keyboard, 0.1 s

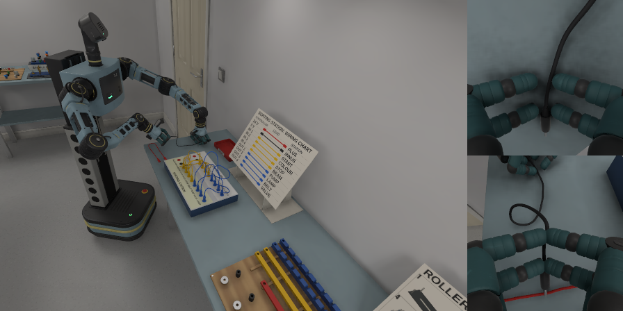R -310 795 1225, 69 67 28, 38 0 -92, 0, tips 19 -5 109, 19 7 109, -19 5 110, -19 -7 109. L -138 869 1323, 0 100 0, -84 0 55, 13, tips 19 14 109, 19 -15 109, -19 -14 109, -19 14 109. Base. Camera 862, 5 58 81, 100 -9 0

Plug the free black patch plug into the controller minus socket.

L> x9 thumb 0 -1 1 index 0 1 1
